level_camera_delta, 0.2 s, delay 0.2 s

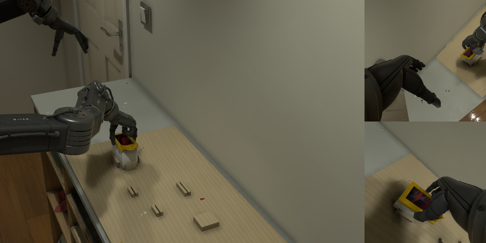R -175 812 1379, -4 100 1, 90 3 43, 36, tips 12 6 104, 12 72 105, 5 38 53, -8 36 47, -18 35 43. L -353 583 1540, 0 100 0, -95 0 -31, 81, tips 13 10 103, 18 -89 104, 3 -90 105, -11 -90 102, -24 -88 86. Base. Camera 1767, 0 48 88, 100 -1 0

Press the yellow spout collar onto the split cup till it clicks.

R500505500506500500485t502518498i501482498m500500501r500499501l500500500 L500500500500500500500 B500500500
